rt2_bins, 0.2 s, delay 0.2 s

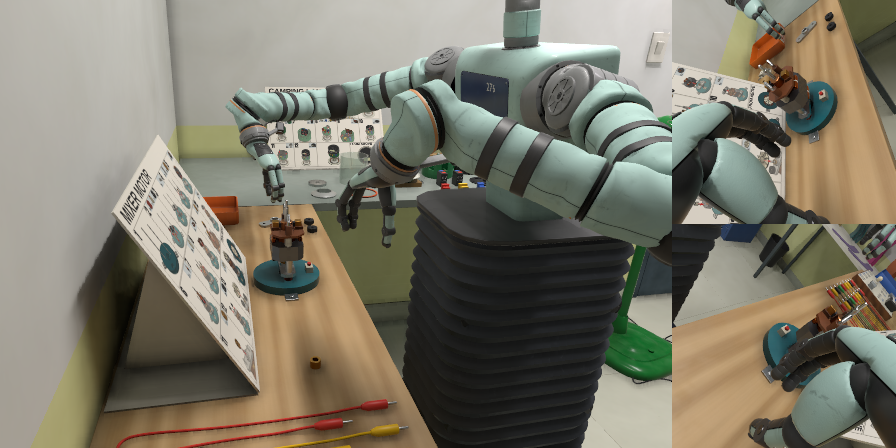R 501 -154 114, -6 1 -100, -25 97 2, 35, tips 13 17 104, 20 65 105, 6 64 105. L 402 256 187, 0 -1 -100, -47 88 -1, 64, tips 13 -1 105, 20 -78 106, 5 -78 105. Base. Camera 594 889 452, -21 -91 -36, -98 21 4

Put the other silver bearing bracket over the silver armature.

0 126 97 111 127 123 139 153 128 128 129 128 127 128 129 126 128 128 128 128 128 128 128 54 128 128 128 128 128 128 128 128 128 128 128 128
